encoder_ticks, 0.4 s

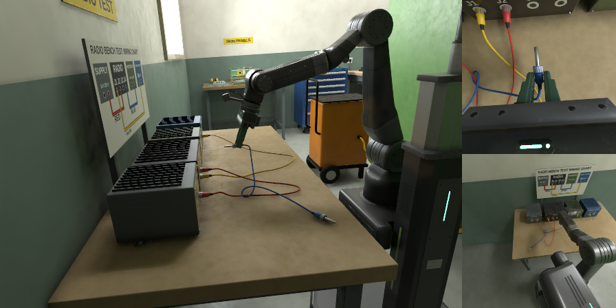R joints -93 23 81 -1 56 2, 100 539 116, -1 34 -94, 100 1 0, 15. Torso joints 326. Base. Camera -857 632 414, 94 -6 -33, -9 -99 -6
992,2310,2970,2042,2687,2073,15,326,0,0,2048

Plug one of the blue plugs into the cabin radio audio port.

1039,2372,2936,2058,2661,2030,0,326,0,0,2048
